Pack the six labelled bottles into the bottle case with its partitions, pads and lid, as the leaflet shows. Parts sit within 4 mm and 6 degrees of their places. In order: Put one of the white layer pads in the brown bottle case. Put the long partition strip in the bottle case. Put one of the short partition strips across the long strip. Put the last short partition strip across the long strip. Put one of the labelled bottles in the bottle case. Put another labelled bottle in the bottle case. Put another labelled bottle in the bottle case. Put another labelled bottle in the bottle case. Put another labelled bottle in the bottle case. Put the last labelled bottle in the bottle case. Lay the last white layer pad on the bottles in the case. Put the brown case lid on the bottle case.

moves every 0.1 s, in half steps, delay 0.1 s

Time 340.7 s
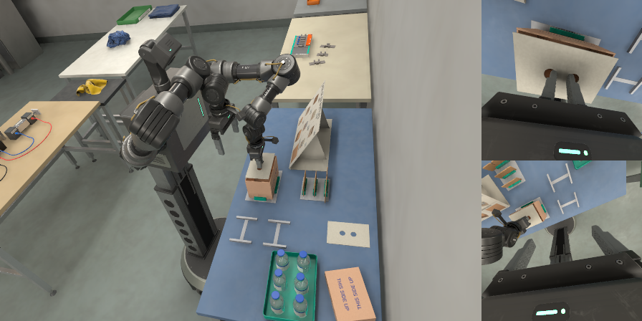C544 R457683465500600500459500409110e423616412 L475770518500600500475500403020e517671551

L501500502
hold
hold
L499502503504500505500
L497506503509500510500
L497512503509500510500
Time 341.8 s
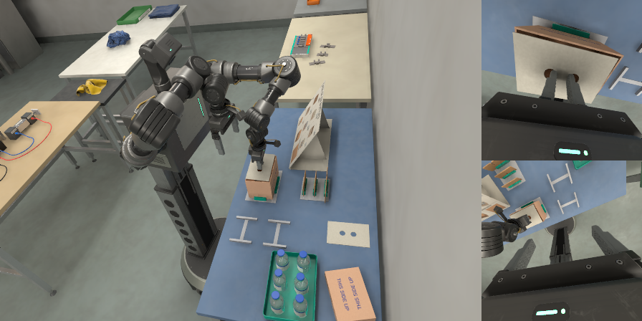C544 R457683465500600500459500409110e423616412 L475773519494600506475504403020e517674551

L505504490497500497500
L502508493494500495500
L499512498494500494500
L498516501494500494500
L497526503494500494500e498518492
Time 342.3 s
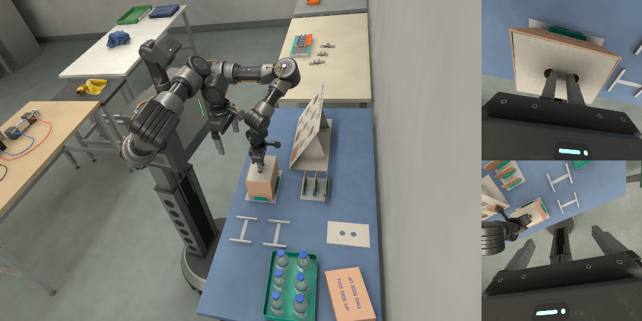C544 R457683465500600500459500409110e423616412 L476775517497600503475502403020e517675551

L497542505494500495500
L499560504
L501572504
L501582502
L500584500
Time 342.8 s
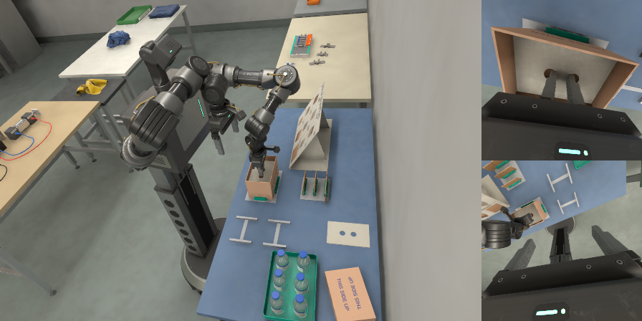C544 R457683465500600500459500409110e423616412 L476787518499600500475500403020e517688550

L500576500499500498500
L500564500
L500544500e491532499
L500530500
L499516498
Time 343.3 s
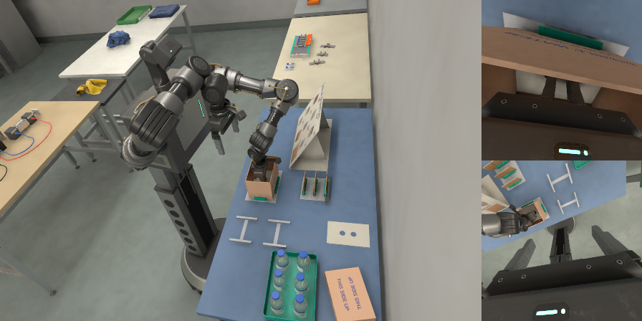C544 R457683465500600500459500409110e423616412 L476802518500600500475500403020e515699551

hold
hold
L500500500500500500515
L500500500500500500513
hold
hold
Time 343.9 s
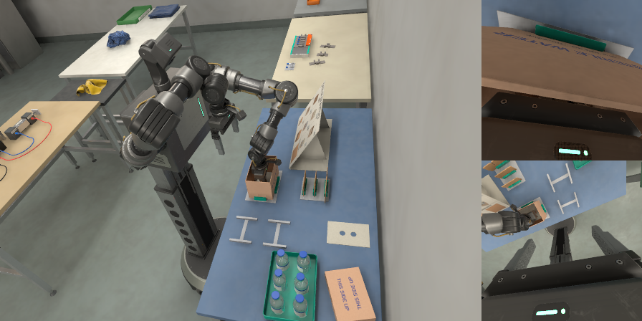C544 R457683465500600500459500409110e423616412 L476804518500600500475500403025e515700551

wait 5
L497500499
hold
hold
hold
L501474502
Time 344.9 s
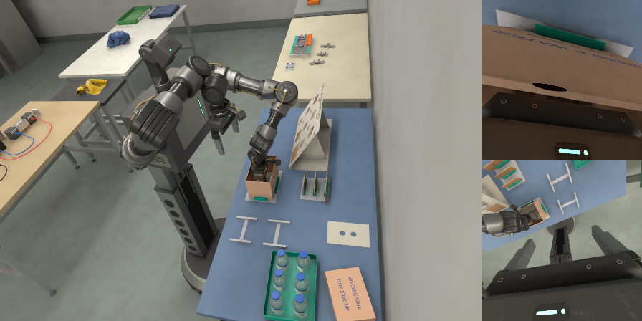C544 R457683465500600500459500409110e423616412 L475804518500600500475500403033e514700550

L501446502
L500422500
L499418498
L500416500
L500418500e505424496
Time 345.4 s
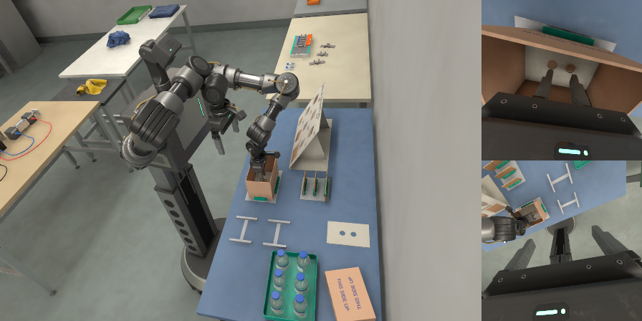C544 R457683465500600500459500409110e423616412 L476788518501600500475500403033e517687550

Re497500499 L498418501e501422497
L502420499501502502491e501422504
L511424496501504502500
L529432493500512500500
L558456486500534500500
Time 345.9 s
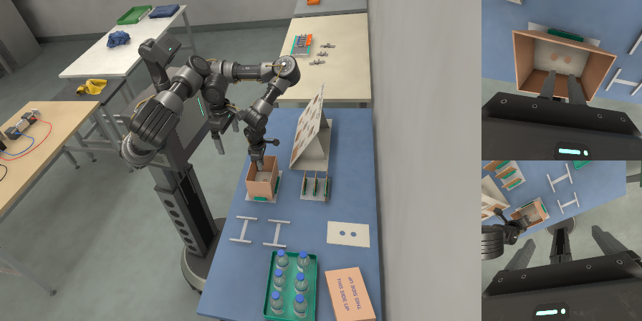C544 R457683465500600500459500409110e423615412 L477771518500600500474499404024e517673551

L590480478500558500500
L611504473500572500500
L621514472500576500500
L623518472500576500500e502498512
L622518468500578500500
